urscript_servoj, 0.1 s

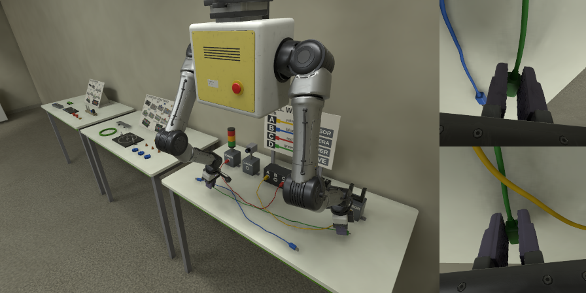R joints -26 12 2 87 1 -58 74, 194 -370 45, 7 -19 -98, 94 34 0, 15. L joints -43 -5 6 97 -15 -54 94, 50 275 57, -2 21 -98, -100 -6 0, 15. Torso joints 738. Base. Camera -674 -573 876, 61 64 -47, 70 -72 -6
servoj([-0.4494, 0.2139, 0.0378, 1.5256, 0.0113, -1.0175, 1.2868]) # right
rq_move(215) # right
servoj([-0.7475, -0.0959, 0.1094, 1.7013, -0.2533, -0.9496, 1.6329]) # left
rq_move(214) # left
set_torso([0.738])
set_base([0.000, 0.000, 0.0000])

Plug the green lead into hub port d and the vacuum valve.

servoj([-0.4840, 0.2550, -0.0013, 1.6168, 0.0332, -1.0511, 1.2190]) # right
rq_move(255) # right
servoj([-0.7581, -0.0855, 0.0274, 1.7532, -0.3033, -0.9801, 1.5619]) # left
rq_move(255) # left
set_base([0.000, 0.000, 0.0001])
